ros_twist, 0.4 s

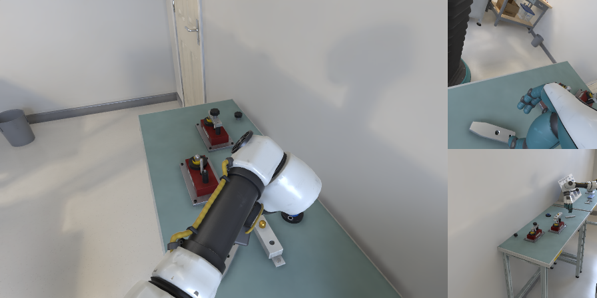R 403 -463 81, -1 1 -100, 31 95 0, 47, tips 15 16 124, 23 78 126, 7 78 125, -10 41 66, -21 39 60. Base. Camera 105 -562 548, 74 26 -62, 33 -95 0

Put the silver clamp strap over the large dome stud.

twist: {linear: {x: -0.035, y: -0.026, z: -0.060}, angular: {x: 0.00, y: -0.01, z: 0.43}}
gripper: {position: 0.047}
thumb: {thumb_x: 0.000, thumb_y: 0.000, thumb_z: 0.000}
index: {index_x: 0.000, index_y: 0.000, index_z: 0.000}
middle: {middle_x: 0.000, middle_y: 0.000, middle_z: 0.000}
ring: {ring_x: 0.000, ring_y: 0.000, ring_z: 0.000}
little: {little_x: 0.000, little_y: 0.000, little_z: 0.000}
cmd_vel: {linear: {x: 0.000, y: 0.000}, angular: {z: 0.000}}
